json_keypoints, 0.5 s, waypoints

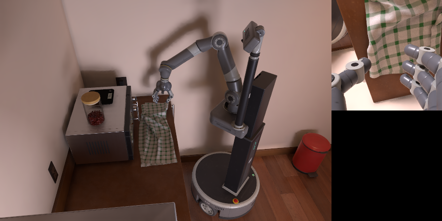R 527 237 1015, 9 7 -99, 84 52 11, 54, tips 0 -40 176, 30 38 178, 0 38 178, -30 38 179. Camera -479 1373 2166, 50 -58 -64, -77 -64 -1
{"arm": {"points": [516.3, 228.8, 1134.6, 495.7, 217.5, 1011.2, 558.4, 256.3, 1019.5], "thumb": [0.0, -39.6, 176.1], "index": [30.3, 37.9, 178.4], "middle": [0.0, 37.9, 178.4], "ring": [-30.3, 37.8, 178.5]}}

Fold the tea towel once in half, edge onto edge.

{"arm": {"points": [522.1, 207.3, 1119.1, 489.7, 189.8, 998.8, 555.6, 226.4, 999.4], "thumb": [0.0, -40.6, 176.2], "index": [30.3, 38.6, 178.4], "middle": [0.0, 38.6, 178.4], "ring": [-30.3, 38.4, 178.5]}}
